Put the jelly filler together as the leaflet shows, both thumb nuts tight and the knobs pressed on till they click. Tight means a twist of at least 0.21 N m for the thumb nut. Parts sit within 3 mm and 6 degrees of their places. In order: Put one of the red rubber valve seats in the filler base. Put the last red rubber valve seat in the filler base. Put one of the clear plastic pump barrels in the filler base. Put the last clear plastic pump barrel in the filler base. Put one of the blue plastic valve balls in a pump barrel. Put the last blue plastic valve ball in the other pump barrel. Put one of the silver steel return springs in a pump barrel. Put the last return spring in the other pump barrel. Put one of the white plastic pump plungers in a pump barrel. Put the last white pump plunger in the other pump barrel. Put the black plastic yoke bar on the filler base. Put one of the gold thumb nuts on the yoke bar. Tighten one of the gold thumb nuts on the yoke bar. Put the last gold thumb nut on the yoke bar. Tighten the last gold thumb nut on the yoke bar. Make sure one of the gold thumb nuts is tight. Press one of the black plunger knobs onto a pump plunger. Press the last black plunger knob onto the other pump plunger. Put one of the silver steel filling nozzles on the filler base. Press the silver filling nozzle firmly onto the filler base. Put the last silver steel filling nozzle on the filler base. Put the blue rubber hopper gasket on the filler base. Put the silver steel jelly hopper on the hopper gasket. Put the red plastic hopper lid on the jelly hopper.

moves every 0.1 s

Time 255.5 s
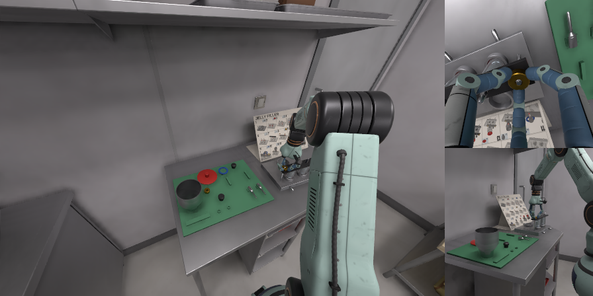C537 R578633385500600500415500553023t500481646i517509646m482510646e552531311

R500499500500518500500
R500499500500535500500
R500499500500542500500
R500499500500543500500
R500499500500543500500
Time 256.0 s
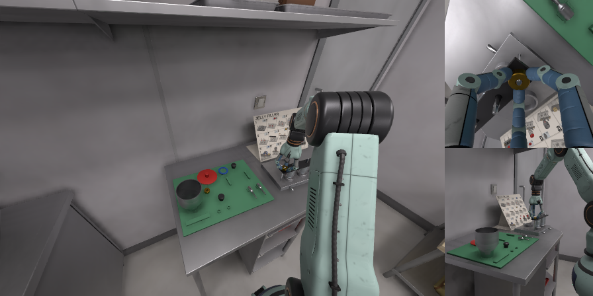C537 R578633385500600500460500592023t500481646i517510646m482510646e552531312

R500499500500543500500
R500499500500544500500t500508496m510492494
R500499500500543500500
R500499500500543500500
R500499500500541500500
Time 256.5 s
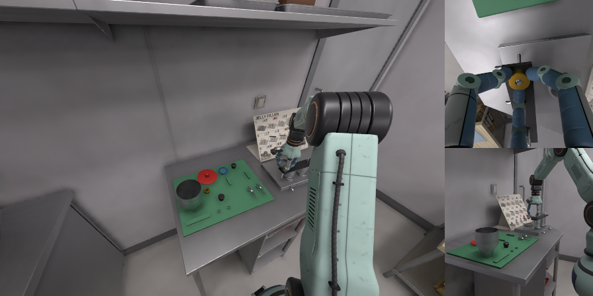C537 R578633385500600499539500592023t500481646i517510646m482510646e552531312

R500499500500526500500
hold
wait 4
R500498499
hold
hold
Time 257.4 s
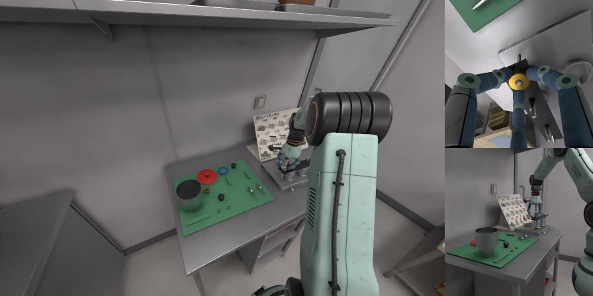C537 R577633385500600499559500581023t500481646i517510646m482510646e552531312

R500498499501518500500
R500498500501537500500
R500498500500543500500
R500498500500543500500
R500498499500543500500
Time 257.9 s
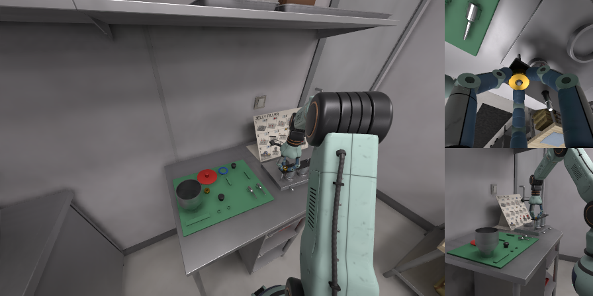C537 R578633385500600500594500534023t500481646i517510646m482510646e552531312

R500498499500544500500
R500498499500544500500
R500498499500541500500
R500498499500525500500
hold
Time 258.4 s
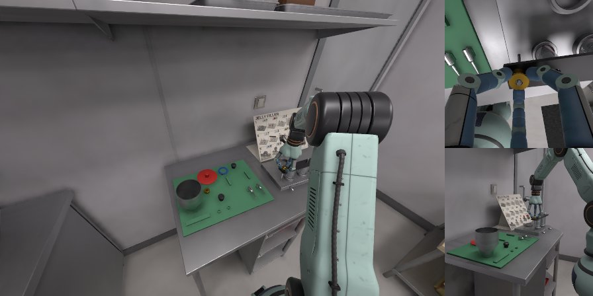C537 R578633385500600500593500464024t500481646i517510646m482510646e552531312

R500498499500501500500
Rt500509496i488495494m511491494
R500498499500503500500
R500498499500518500500
R500498499500534500500
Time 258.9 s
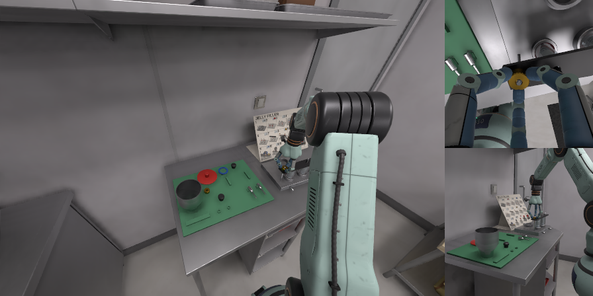C537 R578633385500600500588500453023t500481646i517510646m482510646e552531312

R500498499500542500500
R500498499500543500500
R500498499500543500500
R500498499500544500500
R500498499500544500500
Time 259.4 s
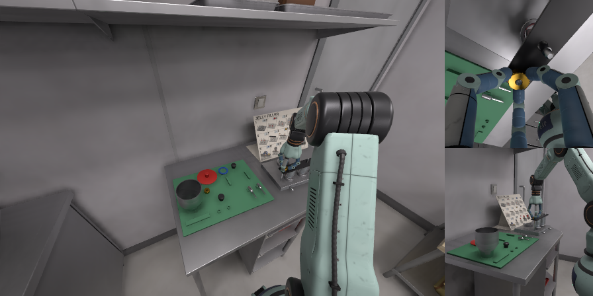C537 R578633385500600500528500404023t500481646i517510646m482510646e552531312

R499498499500540500500
R499498499500526500500
hold
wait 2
Rt500505498i494498497m505496497
Rt500501500i499500500m501500500
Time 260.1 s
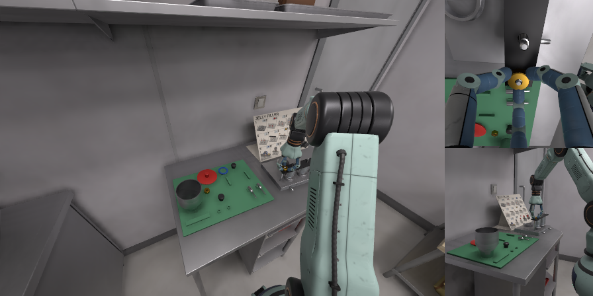C537 R578633385500600500489500401024t500480646i517510646m482510646e552531312

Rt500498500i502501500m498501500
Rt500496500i503502500m496502500
Ri503502500
R500500500m498501500
Rt500498500i502501500
Rt500498500i502501500m499501501
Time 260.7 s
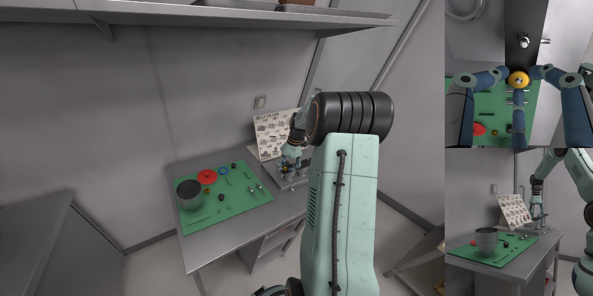C537 R578632385500600500489500401033t500476646i521512646m478512646e552531312

R500500500500489500500t500498500
R500500500500468500500i501501500
R500500501500453500500
R500500501500448500500
R500500500500448500500
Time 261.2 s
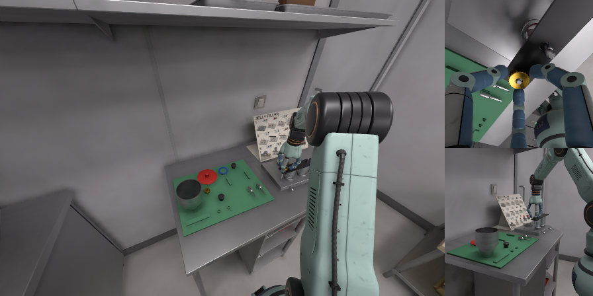C537 R578632386500600500548500412036t500474647i523513646m477513647e552531312

R500500500500448500500
R499500500500448500500
R499500500500448500500
R500500500500448500500
R500500500500447500500
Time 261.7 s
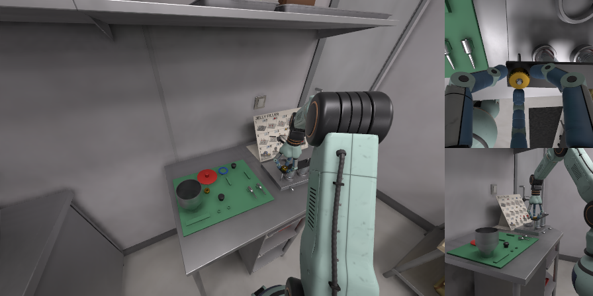C537 R578632386500600500600500492036t500474647i522513646m477513647e552531312

R500500500500448500500
R499499499500448500500
R500500499500449500500
R500500500499448500500
R500500500499447500500
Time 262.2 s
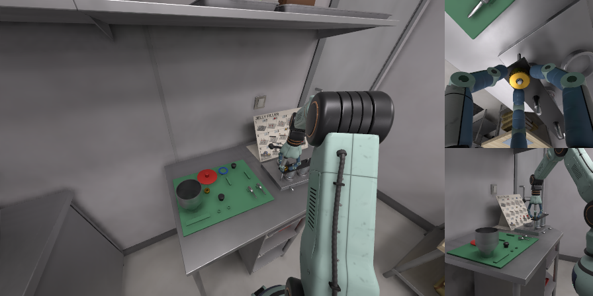C537 R578632385500600500563500578036t500474647i522513646m477513647e552531312

R500500500500448500500
R500500499500449500500
R500500499500447500500
R500500500500447500500
R501500500500449500500
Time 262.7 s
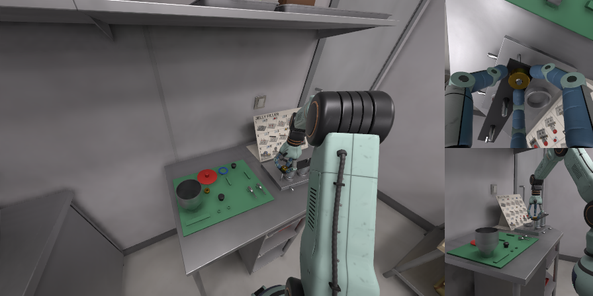C537 R578632385500600500469500595036t500474647i522513646m477513647e552531311

R501500500500449500500
R500500500500448500500
R500500500500448500500
R500500500500448500500
R500500500500448500500
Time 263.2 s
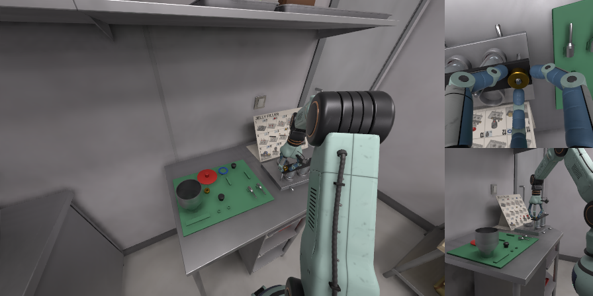C537 R578632385500600500404500527036t500474647i522513646m477513647e552531311

R500500500500448499500
R501500500500448499500
R501500500500448500500
R500500500500447500500
R500500500500448500500
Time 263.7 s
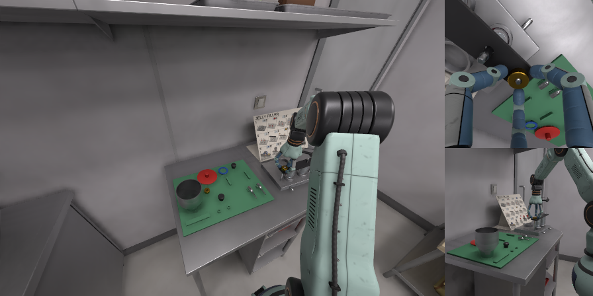C537 R578632385500600500424500435036t500474647i522513646m477513647e552531311

R500500500500459500500
R500500501500481500500
hold
R500500500
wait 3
R500501500
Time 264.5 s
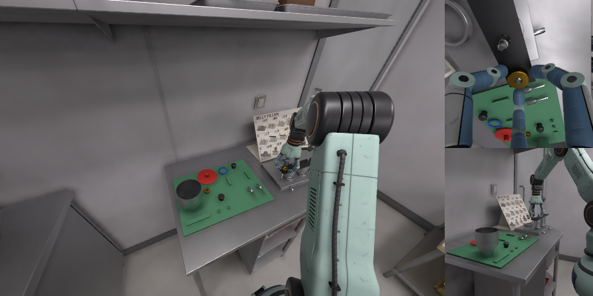C537 R578632385500600500452500412036t500474647i522513646m477513647e552531312

hold
hold
hold
Rt500505500i496498500m505498500
hold
Rt500505500m505497500
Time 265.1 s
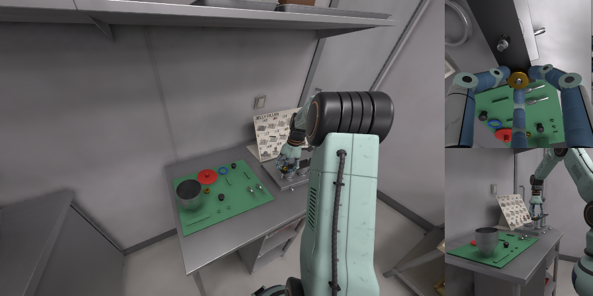C537 R578632385500600500452500412029t500478647i520512646m481512647e552531312

Rt500501500i499499500m501499500
Rt500503499i497498499m505497498
Rt500504498i495497498m506496497
R500500500500512500500
R500500500500534500500t500506498i495497498m508495497
R501500500500549500500i493497497m508494496
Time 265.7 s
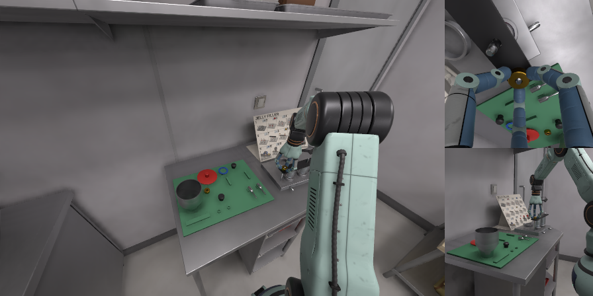C537 R578633385500600500426500433025t500479646i518510646m482511646e552531312

R501500499500553500500t500508497i492496496m509493495
R500500499500554500500t500508497i490495496m510492495
R500500499500554500500t500509496i490495495m512491494
R500499499500542500500t500510496i488494495m513491493
R500499499500520500500i489494495
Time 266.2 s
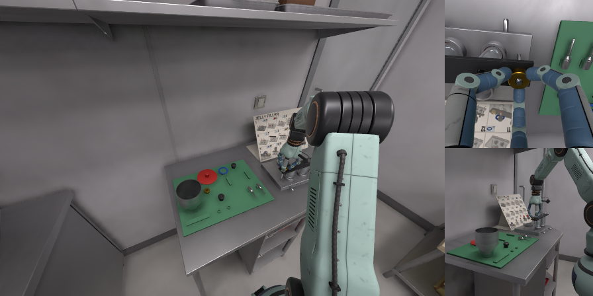C537 R578633385500600500401500513024t500480646i517510645m482511646e552531311

hold
hold
R500500499500522500500
R499500499500545500500
R499499499500554500500
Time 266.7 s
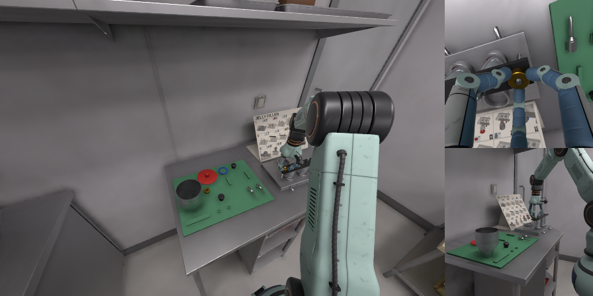C537 R578633385501600500416500555024t500480646i516510645m482511646e552531311

R499499499500554501500
R499499499500554501500
R499499499500551500500
R499499499500531500500
R499499499500511500500
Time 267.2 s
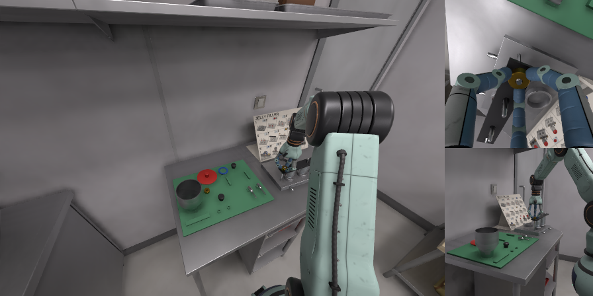C537 R578633385500600500479500598024t500481646i517510646m482511646e552531311

hold
hold
R499499500500522500500
R499499500500545500500
R499499500500554501500
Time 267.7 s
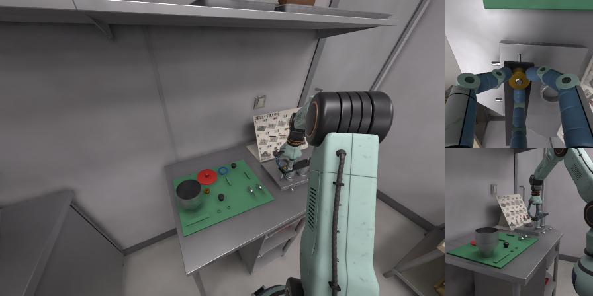C537 R578633385500600500523500597024t500481646i517510646m482511646e552531312

R499499500500554501500
R499499500500553500500
R499499500500550500500
R499499500500531500500
R499499500500512500500
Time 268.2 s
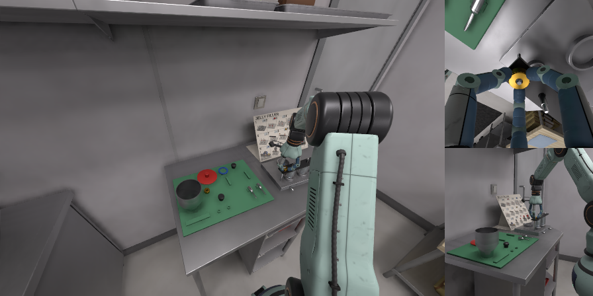C537 R578633385500600500585500553024t500481646i517510646m482511646e552531312

hold
hold
R499499500500520500500
R500499500500541500500
R500499500500549500500
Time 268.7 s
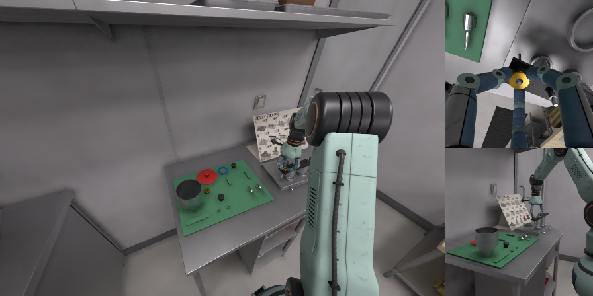C537 R578633385500600500599500516024t500481646i517510646m483511646e552531312

R500499500500549500500
R500499500500549500500
R500499500500546500500
R500499500500530500500t500509496i488495494m512491494
hold
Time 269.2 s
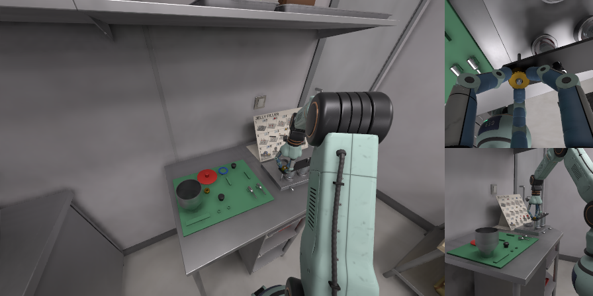C537 R578633385499600500584500447024t500480646i517510646m483511646e552531312

Rt500506497i492497496m507493496
Rt500506498i492497497
Rt500506497i492497496m508493495
Rt500507497i491496496m509493495
Rm509493496
hold
R499498500m509494496
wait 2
R500499500500521500500
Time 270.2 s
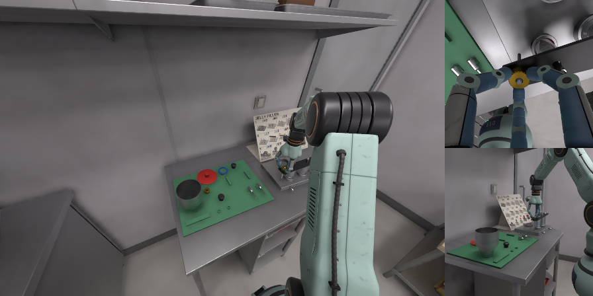C537 R578633385500600500582500443024t500480646i517510646m482510647e552531312

R500499500500542500500
R500499500500548500500
R501499500500549500500t500508497i489495495m511493495
R501499500500550499500t500509496i488494494m512492493
R501499500500547499500t500510496m513492493
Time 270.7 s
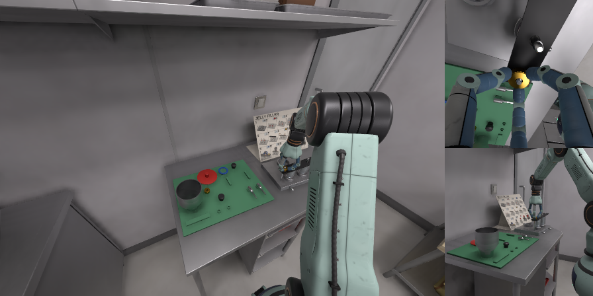C537 R578633385500600500505500400024t500480646i517510646m482510646e552531312

R500498500500528500500
R501498500500510500500t500509496
Rt500507497i490495495m510493495
Rt500506497i492496496m509494496
Rt500505498i493497497m507495497
Rt500502499i498499499m503498499
Rt500499500i501501500m499501500
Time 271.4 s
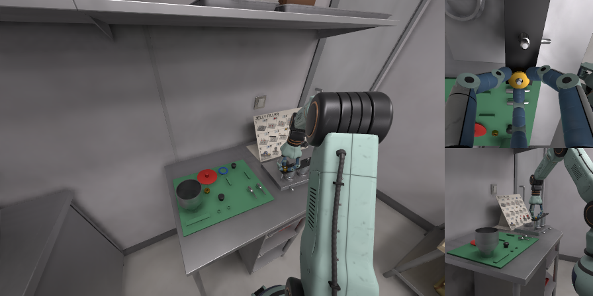C537 R578633385500600500489500401025t500480646i518510646m482511647e552531312

Rt500497500i503502500m498502500
Rt500495500i504502500m497502499
R500500499
Rt500498500i502501500
Rt500499500m498501500
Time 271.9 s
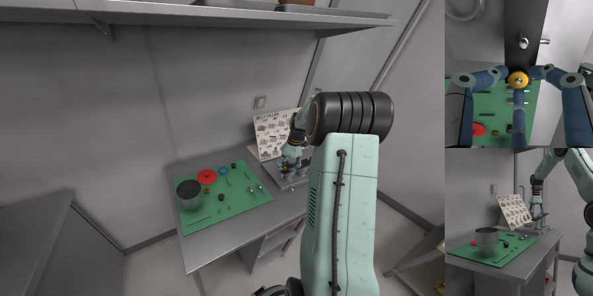C537 R578632385500600500489500401034t500475646i521513646m478513646e552531312

R500500500500496500500t500499500i501500500
R499500501500478500500
R499501501500459500500
R500501500500450500500
R500500500500448500500i501501500
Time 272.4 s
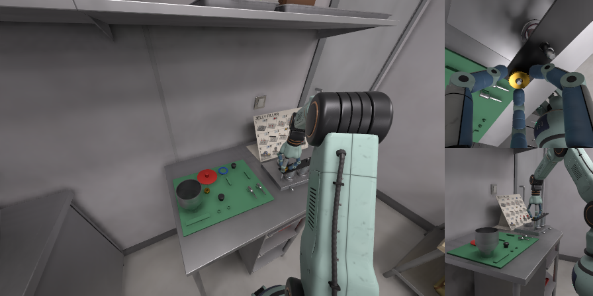C537 R578632385500600500548500412036t500474646i522512646m477513646e552531312

R500500500500448500500
R499500500500448500500
R499500500500448500500
R500500500500447500500i501500501
R500500500500448500500
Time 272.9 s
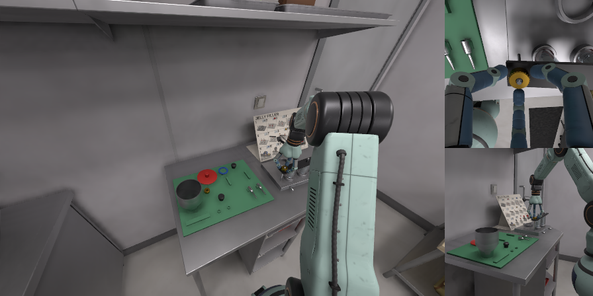C537 R578632385500600500600500492037t500474646i523513646m477513646e552531312

R500500500500448500500
R499500500499448500500
R500500500499448500500
R500500500500447500500
R500500499500448501500
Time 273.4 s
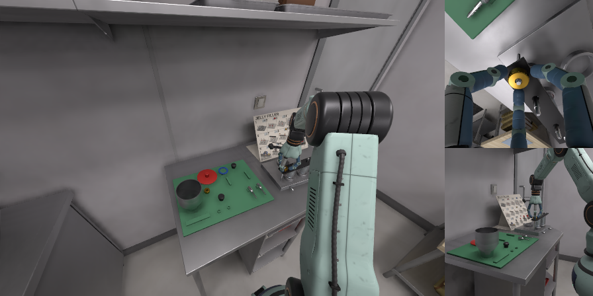C537 R577632385500600500562500578037t500474646i523513647m477513646e552531312

R500500499500448500500
R500500500500448500500
R500500500500447500500
R501500500500448500500
R501500499500449500500
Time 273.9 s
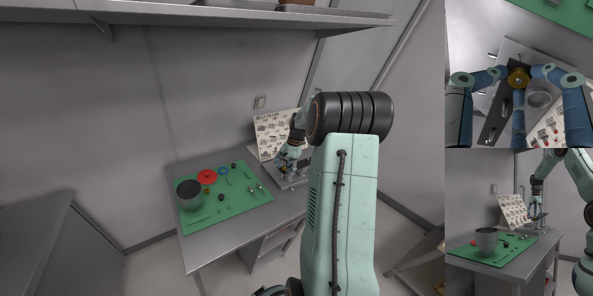C537 R578632385500600500469500595037t500474646i523513647m477513646e552531312

R500500499500448500500
R500500500500448500500
R500500500500448500500
R500500500500448499500
R500500500500448499500
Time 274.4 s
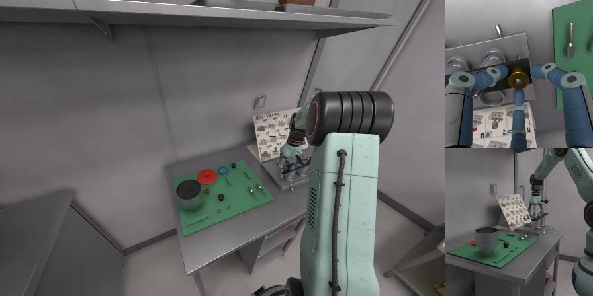C537 R578632385500600500404500528037t500474646i523513647m477513646e552531311

R500500500500448500500
R501501501500448500500
R501500501500447500500
R500500500500447500500
R500500500500447500500
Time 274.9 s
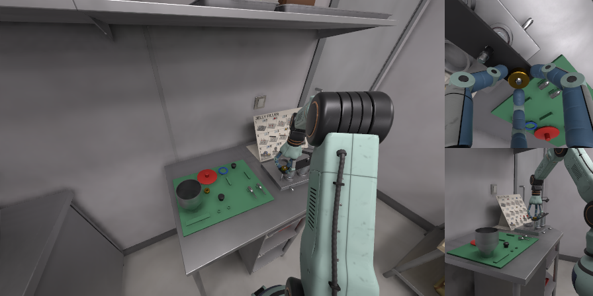C537 R578633385500600500424500435037t500474646i523513647m477513646e552531312

R500500500500452500500
R500500500500470500500
R500500500500490500500
hold
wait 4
R500501500
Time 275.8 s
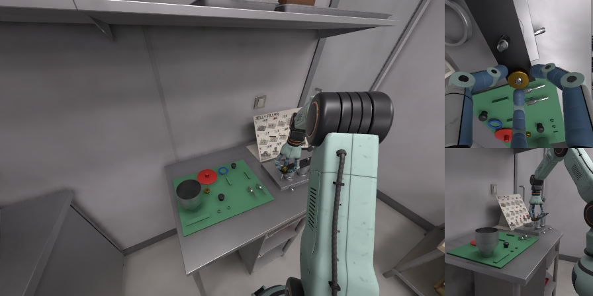C537 R578633385500600500452500412037t500474646i523513647m477513646e552531312

hold
hold
hold
Rt500505500i495497500m504498500
hold
Ri495497500
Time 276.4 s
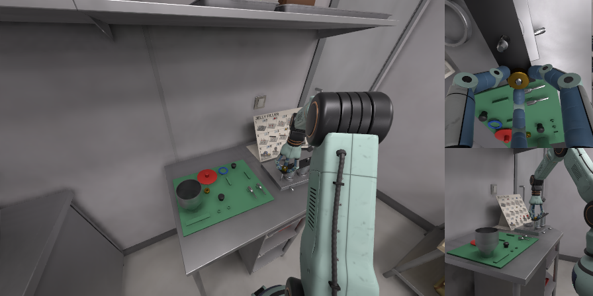C537 R578633385500600500452500412029t500478646i519511647m480512646e552531312

Rt500503500i497498500m504498500
Rt500504498i494496497m505497498
Rt500509496i488493494m510494495
Rt500509496i487493493m511493494
hold
R500499500500509500500t500509496m511493494
R500499500500525500500i487493493m512493494
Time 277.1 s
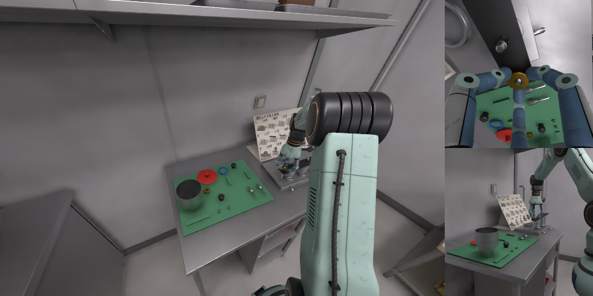C537 R578633385500600500448500415024t500480646i517510646m483510646e552531312

R500499500500536500500t500510496
R500499500500540500500i486493493m512492494
R500499500500531500500t500511495i485492492m513491493
R500499500500516500500t500511495i484492491m514490492
Rt500512495m515490492
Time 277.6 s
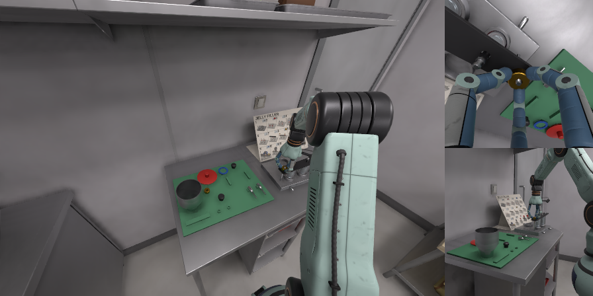C537 R578633385500600500411500455023t500481646i517509646m483510646e552531312

Ri483491491
Rt500513494i482491490m516490491
hold
Rt500512494i483491491
hold
R500498500
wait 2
R500498500500517500500
R500498500500534500500
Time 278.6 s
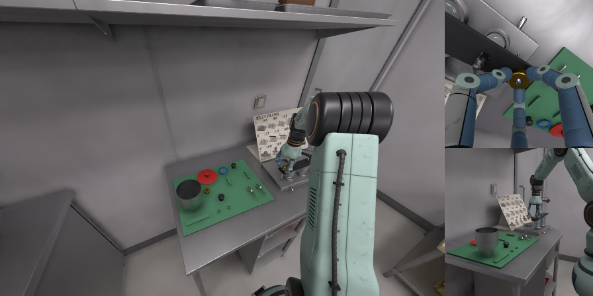C537 R578633385500600500406500465023t500481646i517509646m483511645e552531312

R500498499500540500500
R500498499500537500500
R500498500500523500500i482492491m515489492
R500498500500508500500
hold
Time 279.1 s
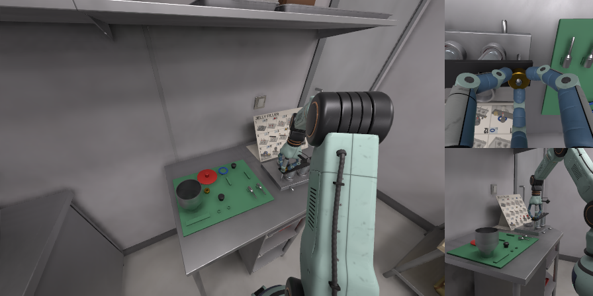C537 R578633385500600500401500515023t500481646i517510646m483511646e552531312

hold
Rt500511495i483492491m515489491
hold
Ri484493492m514490492
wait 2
R500498500500517500500
R500498500500534500500
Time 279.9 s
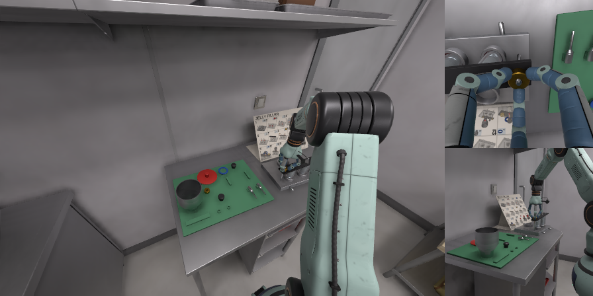C537 R578633385500600500405500531023t500481646i517510646m483510646e552531312

R500498500500540500500
R500498500500538500500t500510495m513490492
R500498500500523500500
R500498500500508500500
Rt500511495m514490492
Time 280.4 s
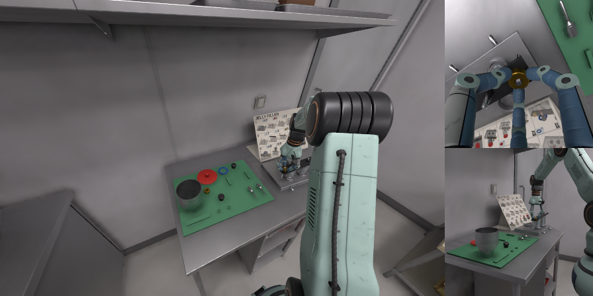C537 R578633385500600500427500569023t500481646i517510646m483510646e552531312

hold
R500498500500503500500
R500498500500517500500
R500498499500532500500
R500498500500539500500
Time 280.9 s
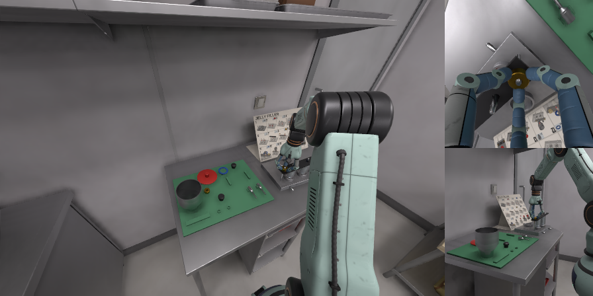C537 R578633385500600500453500588023t500481646i517510646m483510646e552531312

R500498500500538500500
R500498499500523500500
hold
hold
R500498499500500500500
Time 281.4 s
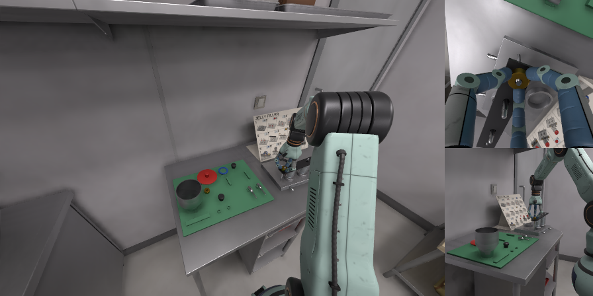C537 R578633385500600500480500598023t500481646i517510646m483510646e552531312

R500498500500503500500
R500498500500517500500
R500498500500532500500
R500498499500539500500
R500498499500538500500
